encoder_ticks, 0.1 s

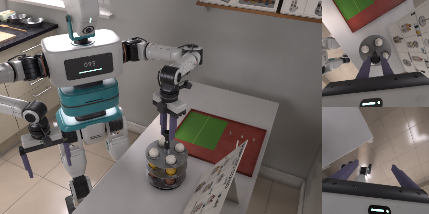R joints 111 56 -115 116 -82 79 -124, 409 -251 938, 0 0 -100, 1 -100 0, 128. L joints 99 36 -86 86 -83 100 158, 510 192 1026, 0 0 -100, 96 30 0, 34. Torso joints 366. Base. Camera 1292 -236 1758, -74 37 -56, 44 90 2
3315,2681,745,3363,1116,2947,639,128,3174,2461,1069,3030,1101,3181,3846,34,366,0,0,2048

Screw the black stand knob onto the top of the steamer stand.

3315,2681,745,3363,1116,2947,639,128,3172,2462,1068,3035,1100,3179,3850,31,366,0,0,2048
